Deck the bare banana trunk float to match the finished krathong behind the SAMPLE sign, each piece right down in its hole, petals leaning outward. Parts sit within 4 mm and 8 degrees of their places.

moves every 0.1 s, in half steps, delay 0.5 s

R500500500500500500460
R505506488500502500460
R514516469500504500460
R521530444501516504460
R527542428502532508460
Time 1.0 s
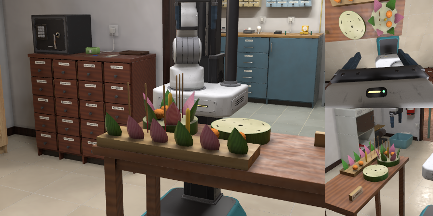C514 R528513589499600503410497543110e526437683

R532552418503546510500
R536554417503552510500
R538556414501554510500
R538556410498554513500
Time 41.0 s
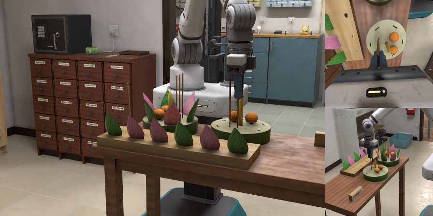C514 R556563545504600502541496591004e539456623

hold
hold
R500500500500500500515
R500500500500500500513
hold
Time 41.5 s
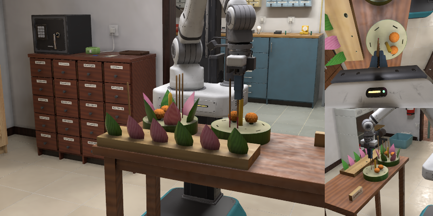C514 R556563545504600503541496591004e539456623

hold
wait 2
R500488500
R500468500
R501448502
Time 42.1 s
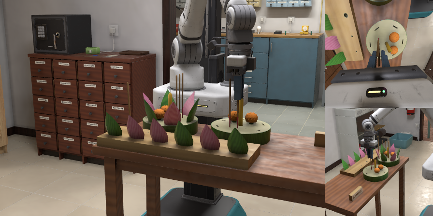C514 R556563545504600503541496591017e539456623

R501436502
R494434500
R485438498
R463450500500500500505
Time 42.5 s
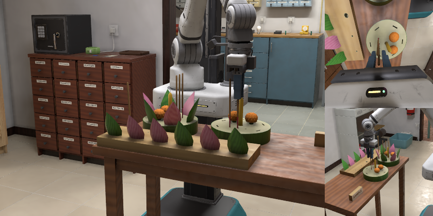C514 R556560545504600503541496591017e539455624

R432460503
R407472508
R395482510500502500500
R393492510
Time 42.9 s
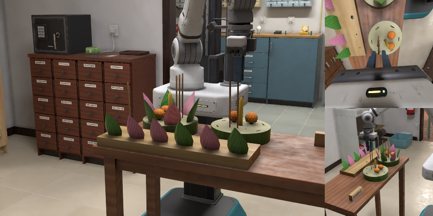C514 R555546545504600502541496591017e537451629

R395498512
R395500510499500502500
R390502509499502502500
R388504509
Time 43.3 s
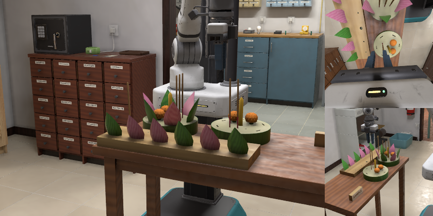C514 R537540547505600502541496591022e530448633

R390508509
R390512509
R390514509501502502500
R398518509
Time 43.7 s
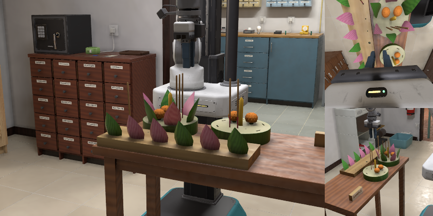C514 R513540549504600501542497591022e522447636

R415520508
R439524505
R468526503
R488520503
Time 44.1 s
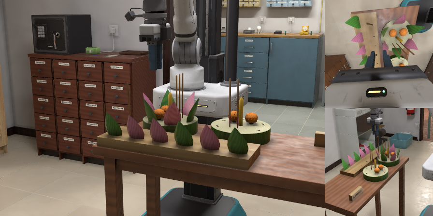C514 R489542551504600502543497590022e514449634

hold
R500500500
hold
hold
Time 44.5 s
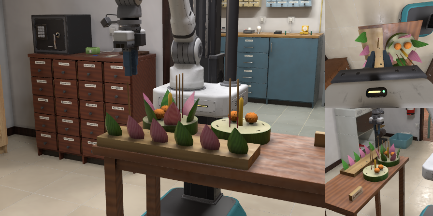C514 R475547552504600502543497590022e508451632

R499522502498500499500
R497546505496500495500
R499562502
R500564500
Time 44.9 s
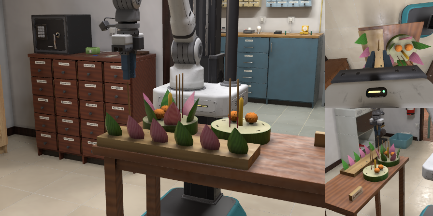C514 R475548552503600502543497590022e507451632

R504556499
R502540501
R501522502
hold
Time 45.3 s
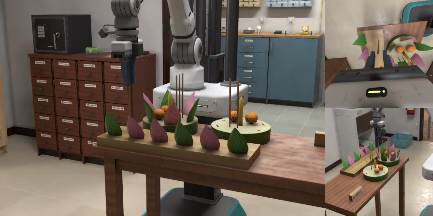C514 R475557553506600500543497590022e506453629

hold
R500498500500500500478
hold
hold
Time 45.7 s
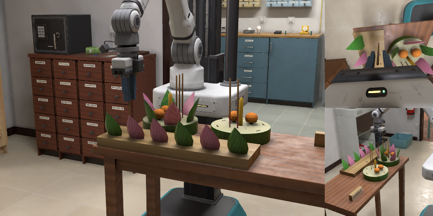C514 R475566553506600500543497590022e504455626

hold
hold
hold
R500498500
R500482500
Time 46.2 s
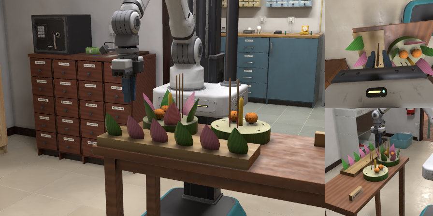C514 R475566553506600500543497590012e504455626

R504466499
R513462494
R527466486
R552472472
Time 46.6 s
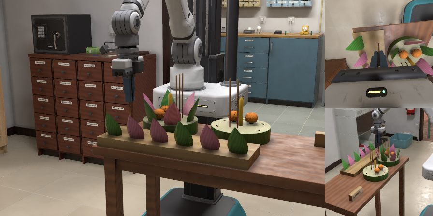C514 R475566553506600500543497590004e504455626

R578476461
R598482459500498500500
R608486463500498500500
R610490477
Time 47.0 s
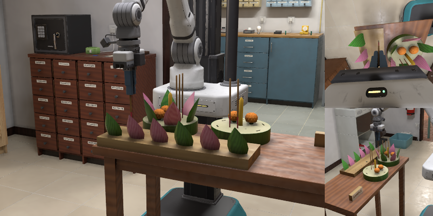C514 R478559551506600500543497590004e507453628

R611496487500498500500
R612500491
R613500488501500502500
R614500484
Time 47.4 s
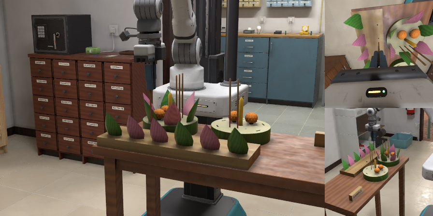C514 R498554543505600500542497591004e515454625

R613500482500498500500
R611496482
R613492486
R610490497500500500500
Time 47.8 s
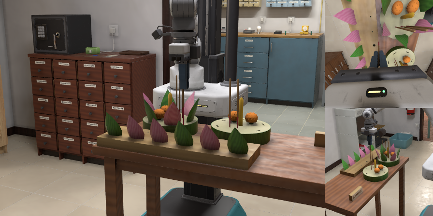C514 R522554540504600501542498591004e525454624

R599490511500498500500
R567494531
R535502542
R512514534
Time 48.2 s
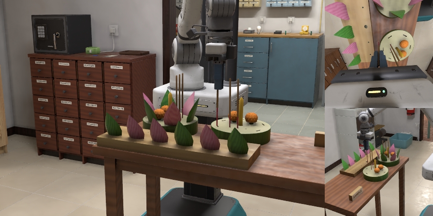C514 R547553536503600501541498591004e535456621

R502522514
R501518502
hold
hold
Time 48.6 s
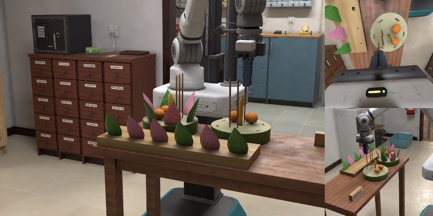C514 R562552542503600501540498591004e541455624

hold
hold
R500504500
R501508498
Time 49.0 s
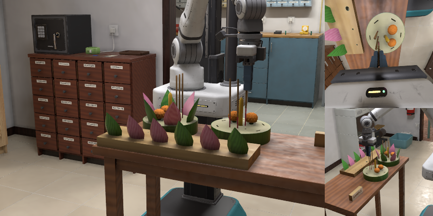C514 R562556544503600501540498591004e541455624

R503510497
R501510498
R500510500
R498510501
R499510502
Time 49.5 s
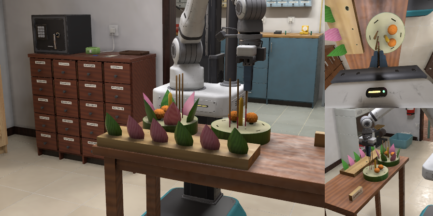C514 R563556543503600501540498591004e541455624

R499512502
R499512502
R499510502
R499510502498500501500
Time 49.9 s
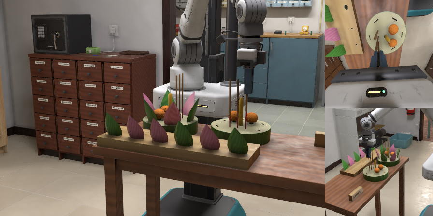C514 R563559543503600501540498591004e542456623

R499510502
R499508502
hold
hold
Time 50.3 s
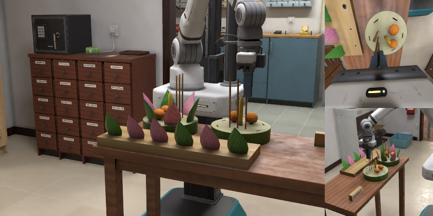C514 R563561543504600501540498591004e542456622

R498502501502500501515
R498502501502500501513
hold
hold
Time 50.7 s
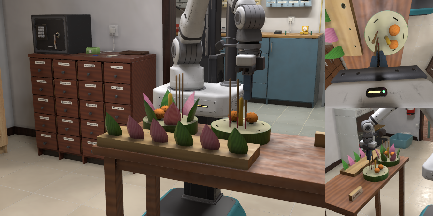C514 R562563544504600499540499592004e542456622

R502496501
R501482502
R501460502
R498442501
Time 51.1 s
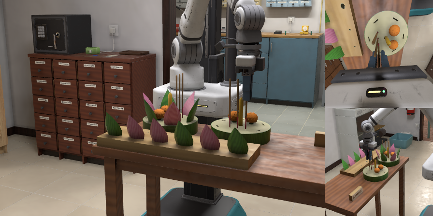C514 R562563544504600500540498592017e542457622

R498434501
R493438498
R484446496500500500511
R457462489504500499500
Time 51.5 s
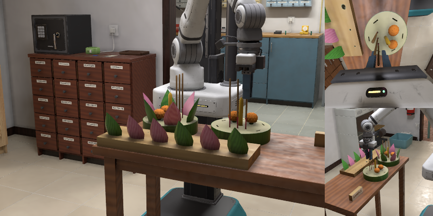C514 R562559544503600500540498592017e541455624

R428476481505502496500
R407492475509502495500
R400500473512500497500
R400508473513500496500
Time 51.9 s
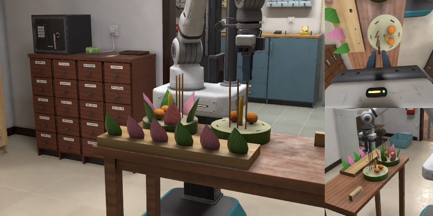C514 R561546544503600500540498592017e539452628

R399512473513502494500
R399514473511502495500
R401516475512500497500
R401520475512500497500
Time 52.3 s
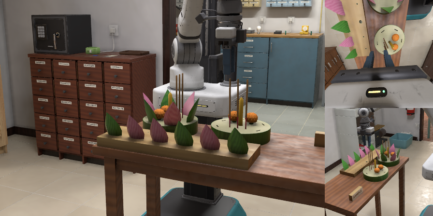C514 R543543539506600506541491591028e532454624

R399526475512502497500
R399528475513502496500
R401528475513500496500
R403530476511500495500
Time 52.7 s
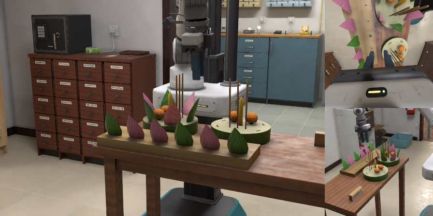C514 R521546533511598516541481589028e522461614

R405534480511502495500
R412542484510502497500
R424548489508500498500
R453546497
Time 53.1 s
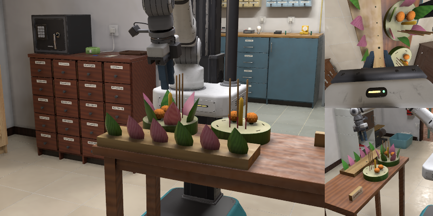C514 R499552528514596525541471587028e511474603

R480540504
R497522505501500502500
R501508502
hold
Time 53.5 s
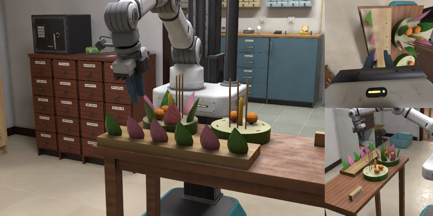C514 R480560524518593532540464584028e500491594

hold
R506522507
R510548512499500498500
R511560518
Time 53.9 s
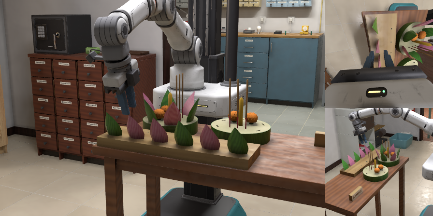C514 R478566525517593533540463584028e498493593

R510560520
R509552516
R505540511498500501480
R502522506
